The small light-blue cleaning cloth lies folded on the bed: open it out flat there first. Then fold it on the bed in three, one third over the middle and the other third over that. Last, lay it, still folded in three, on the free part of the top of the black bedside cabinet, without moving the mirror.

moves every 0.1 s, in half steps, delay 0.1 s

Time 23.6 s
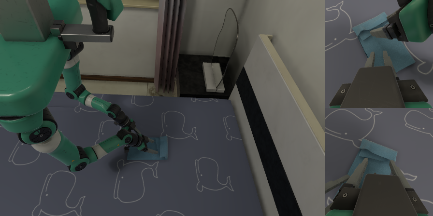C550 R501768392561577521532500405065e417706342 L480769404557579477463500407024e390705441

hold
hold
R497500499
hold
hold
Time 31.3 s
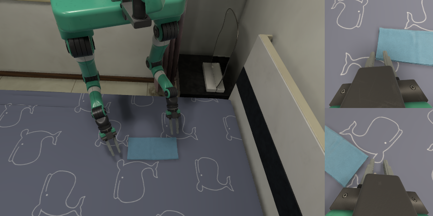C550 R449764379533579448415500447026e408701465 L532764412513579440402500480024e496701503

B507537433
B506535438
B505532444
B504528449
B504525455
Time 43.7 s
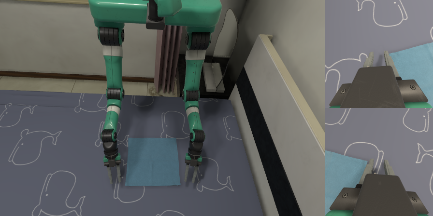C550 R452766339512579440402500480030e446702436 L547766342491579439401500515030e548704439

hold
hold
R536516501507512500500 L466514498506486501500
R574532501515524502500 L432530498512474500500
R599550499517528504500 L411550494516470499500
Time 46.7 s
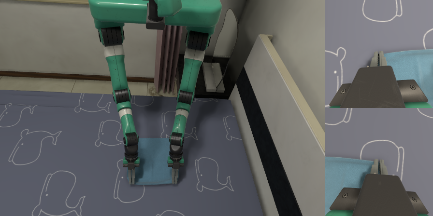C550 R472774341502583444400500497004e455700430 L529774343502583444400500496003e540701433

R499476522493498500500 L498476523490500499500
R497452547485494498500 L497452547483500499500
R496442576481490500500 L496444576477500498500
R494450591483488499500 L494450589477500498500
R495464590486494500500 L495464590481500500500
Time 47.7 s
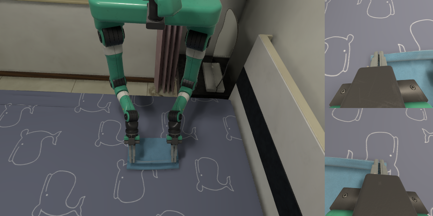C550 R471765368503572431400500496004e444706464 L528765370503572431400500496003e549706467

R500536519 L499536517
L500518507
hold
R498500504 L502498503
R484486520 L513486518
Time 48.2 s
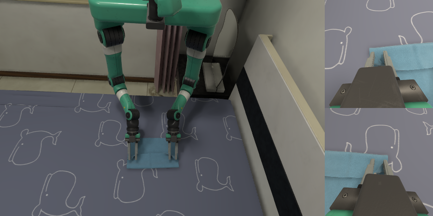C550 R471771373503570428400500497025e442706468 L528771375503570428400500496025e551706470

R467472537 L529472538
R453468556503496501500 L540468560503504498500
R447474569507492503503 L546474573506508498503
R440486581514486503500 L551488584513514499500
R437498587518482503505 L553498592519518500505
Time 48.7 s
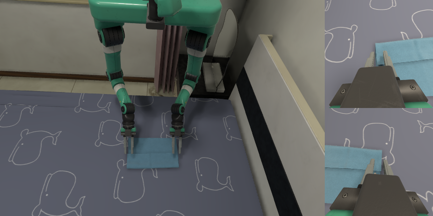C550 R464766382504571430400500494025e438704479 L534766384501571430400500498025e555703481

R438504589520480502500 L551504596521520499500
R443506586518480503500 L547506593521520499500
R461502562514484503500 L533502567513516499500
R480500532 L516500533
hold
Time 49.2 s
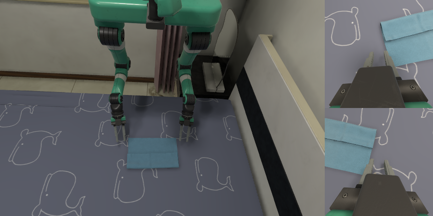C550 R451766401512580442402500481030e450698495 L545766404493581441401500512030e540697497

hold
hold
R504502502 L495502503
R525512513503500501500 L474510512504502500500
R547522525504502500500 L450520522509504499500
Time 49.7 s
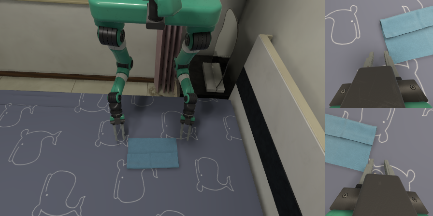C550 R450766402512581443402500479030e452698495 L545766405492581442401500513030e538696498

R562528534506504501500 L435528529511504498500
R562534534503508501500 L436534526506498498500
R559538526501512502500 L440538521504492500500
R553540521502514499500 L442540517503488501500
R540538515499512498500 L458540512
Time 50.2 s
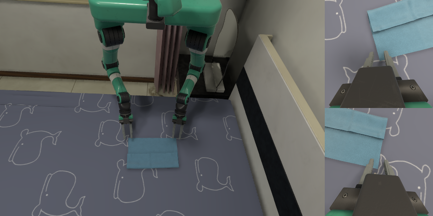C550 R462773409509583445401499483030e428698491 L533773411493584447401501514030e564697493

R523536509499508498490 L476538508501496502490
R509526506 L492528505501498502500
R503514505502500499482 L496514505501500502480
R504506502
R504506502503500501494 L498504504502500499494
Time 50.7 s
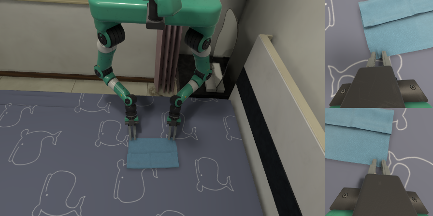C550 R467779410506582444401500489011e423700480 L527779412495584447400500510011e570699482

R504504502502500499495 L498504504502500499494
R502506503 L498504504
R502506503 L498504504
R502506503 L497504502
R504506502 L497504502501500502490
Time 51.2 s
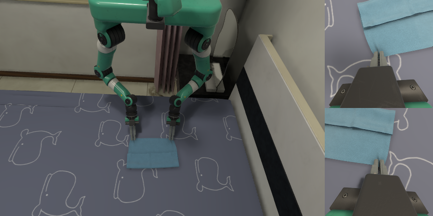C550 R468779410507582444401500488005e423700480 L527779412495584447400500510004e571700481

hold
R507504503 L497504502
L497504502
R508488497499494498500 L496488498498506501500
R505468490494486499500 L496468490496514500500
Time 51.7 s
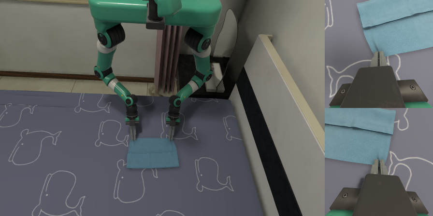C550 R469779410506582444401500489004e423700479 L526779412495584447400500510003e571700481

R503466489494486499500 L500464488494514502500
R500478493
R501492497
hold
hold
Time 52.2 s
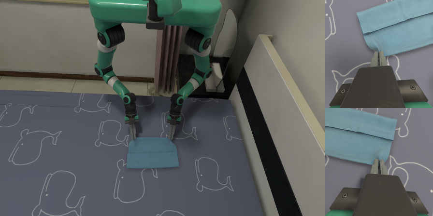C550 R469775409511581442402500482004e423699482 L526775411491583445401500516003e570698485

R501474471496500500500 L502474473496500500500
R503452441492500498500 L503450444491500501500
R505440414492500498500 L504440417487496501500
R506448404494500499500 L506448404487494501500
R506462397494500499500 L509462398488490500500
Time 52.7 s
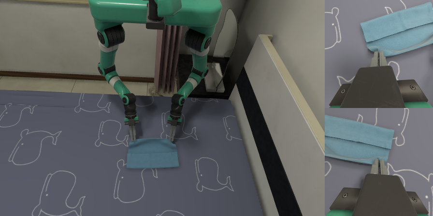C550 R470768401511579440402500482004e428701484 L526768403490581442401500516003e564699487

R506476392493500500500 L509476395491488501500
R506494392 L508496396
R507512399 L506512401497494499500
R504532420503508501500 L505532421502490499500
R504544446507514500521 L504542446507486500522
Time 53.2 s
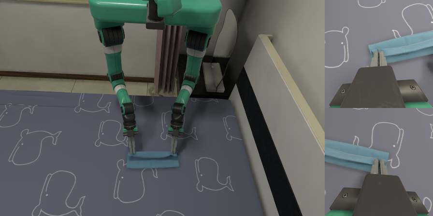C550 R471764377512577437402500482004e442706472 L527764380494577436400500510003e552705476

R503536475 L503534475507488500500
R500520493503506501500 L502518492
hold
R499500503500502500500 L499502503500498500500
hold
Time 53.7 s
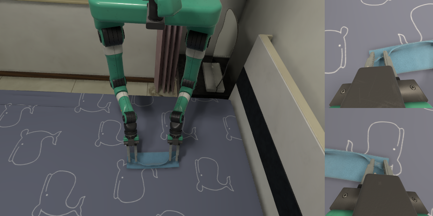C550 R471770370507579439401500488025e445707463 L528770373498579439400500503025e548706467

hold
hold
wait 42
R496498498 L502498499
R482482490497500499500 L518482491497500499500
R464468485496500500510 L538468485496500500510
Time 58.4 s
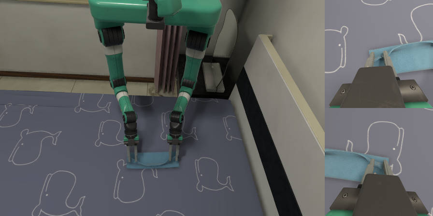C550 R471770370507579439401500489025e445707463 L528770373499579438400500502025e548706467

R443466491494498499500 L558466494494502502500
R428478505496496500525 L573476511496504500521
R416492520497496499500 L583492530497504499500
R415502530498496501500 L583502538499504498500
R438502522 L560504528499504498500
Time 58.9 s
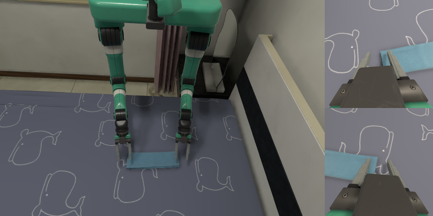C550 R459765370509577437401501487050e445706468 L541764374497577436400499505050e547706473

R469502510
L508500502499500498500
L502500499
hold
hold
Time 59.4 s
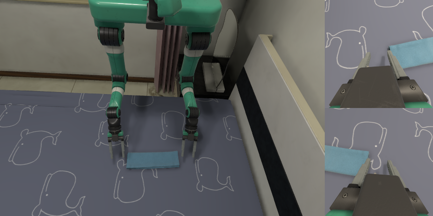C550 R451765373509577436401500485050e447706472 L548765377496576436400500506050e544705476

hold
R534510502503500501500 L465510501502500499500
R568518507 L431520503504502500500
R594524510506500501500 L405526503
R596528510506502501500 L403526504506500501500
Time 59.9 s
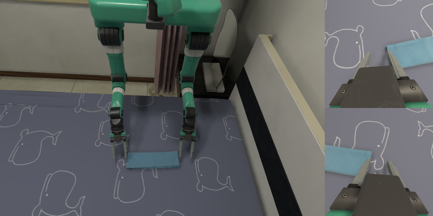C550 R456766373509577437401500486050e445706471 L543767377496577437400500506050e546705476

R584538506512508500500 L414536502510494501500
R566546503514514500500 L432544500517488501500
R539546502514512500500 L460548500514488500500
R518540503507506500487 L481540500508494502487
R508526502 L492526503
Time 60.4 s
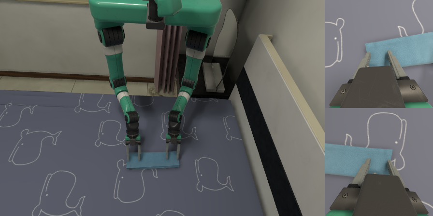C550 R473775374504582443400500492050e445707462 L526775378500582443400501501050e549706467

R508514505502500499490 L493512504501500502490
R508504502502500499490 L492504503500500500490
R508502502502500499490 L492504503502500499490
R508502502502500499490 L492504503502500499490
R508504502500500500490 L492502503503500501490
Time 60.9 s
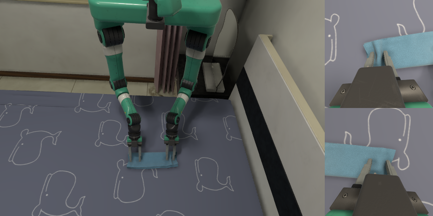C550 R474778374504583444400500493035e446707460 L524778378500582443400500500026e548706465

R507504503500500500490 L492502503501500502490
R508502502500498500490 L494502502501502502491
R508502502502498499490 L497504502500502500494
R507504503503500501490 L497502502500500500495
R504504502502500499491 L495502503500500500495
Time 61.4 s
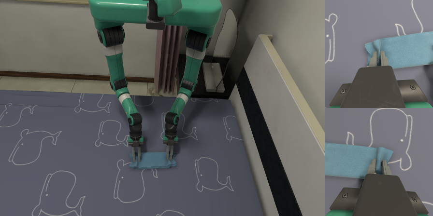C550 R476778374504583444400500493018e447707460 L523778378500583444400500500009e548706464

R504504502500500500493 L495502503502500499495
R504502502500500500494 L495504503502500499495
R505500504500498500495 L496500500500502500500
R504480502494496499495 L496480500494504502500
R502458503490492499495 L496456500489508502500
